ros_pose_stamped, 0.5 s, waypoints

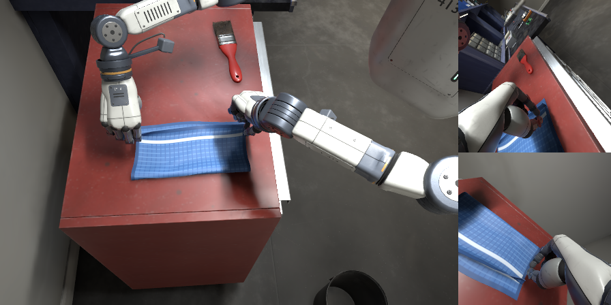R 478 -391 50, -1 1 -100, 65 76 0, 0, tips 15 39 124, 17 55 125, 6 43 74, -10 40 66, -21 39 59. L 300 -225 50, 16 -14 -98, 65 76 0, 0, tips 15 -38 123, 17 -54 124, 7 -43 73, -10 -41 65, -21 -39 59. Camera 684 1 721, -40 -28 -87, -66 75 6
right_pose: {position: {x: 0.4779, y: -0.3915, z: 0.0504}, orientation: {x: -0.347, y: -0.938, z: -0.003, w: 0.007}}
right_gripper: {position: 0.0000}
right_thumb: {thumb_x: 0.0153, thumb_y: 0.0393, thumb_z: 0.1236}
right_index: {index_x: 0.0165, index_y: 0.0546, index_z: 0.1245}
right_middle: {middle_x: 0.0063, middle_y: 0.0435, middle_z: 0.0737}
right_ring: {ring_x: -0.0100, ring_y: 0.0403, ring_z: 0.0657}
right_little: {little_x: -0.0211, little_y: 0.0392, little_z: 0.0589}
left_pose: {position: {x: 0.2996, y: -0.2249, z: 0.0503}, orientation: {x: 0.347, y: 0.932, z: -0.037, w: 0.099}}
left_gripper: {position: 0.0000}
left_thumb: {thumb_x: 0.0154, thumb_y: -0.0381, thumb_z: 0.1232}
left_index: {index_x: 0.0166, index_y: -0.0538, index_z: 0.1245}
left_middle: {middle_x: 0.0067, middle_y: -0.0433, middle_z: 0.0733}
left_ring: {ring_x: -0.0099, ring_y: -0.0408, ring_z: 0.0653}
left_little: {little_x: -0.0213, little_y: -0.0392, little_z: 0.0592}

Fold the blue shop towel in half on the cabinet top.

right_pose: {position: {x: 0.4754, y: -0.3875, z: 0.0236}, orientation: {x: -0.347, y: -0.938, z: -0.003, w: 0.007}}
right_thumb: {thumb_x: 0.0153, thumb_y: 0.0363, thumb_z: 0.1246}
right_index: {index_x: 0.0155, index_y: 0.0572, index_z: 0.1252}
right_middle: {middle_x: 0.0063, middle_y: 0.0435, middle_z: 0.0747}
right_ring: {ring_x: -0.0100, ring_y: 0.0403, ring_z: 0.0667}
right_little: {little_x: -0.0211, little_y: 0.0389, little_z: 0.0591}
left_pose: {position: {x: 0.2941, y: -0.2354, z: 0.0250}, orientation: {x: 0.347, y: 0.932, z: -0.037, w: 0.099}}
left_gripper: {position: 0.0002}
left_thumb: {thumb_x: 0.0157, thumb_y: -0.0365, thumb_z: 0.1239}
left_index: {index_x: 0.0162, index_y: -0.0575, index_z: 0.1251}
left_middle: {middle_x: 0.0063, middle_y: -0.0436, middle_z: 0.0742}
left_ring: {ring_x: -0.0099, ring_y: -0.0406, ring_z: 0.0665}
left_little: {little_x: -0.0214, little_y: -0.0395, little_z: 0.0592}
